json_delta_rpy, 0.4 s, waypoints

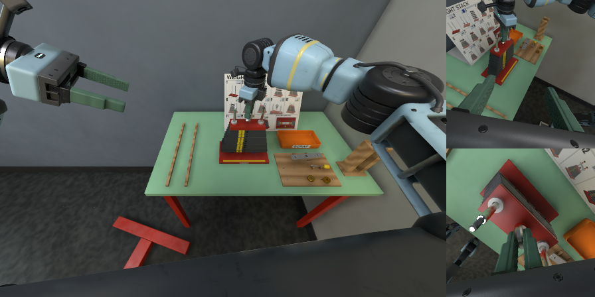R 645 -168 238, 0 0 -100, 78 -63 0, 10. L 482 166 432, 17 -83 -54, -98 -20 -1, 74. Base. Head -7 49. Camera 173 -9 588, 66 -8 -75, -12 -99 0

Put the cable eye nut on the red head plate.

{"right": {"position": {"x": -0.2, "y": 0.0, "z": 0.1}, "grip": 0.40}}
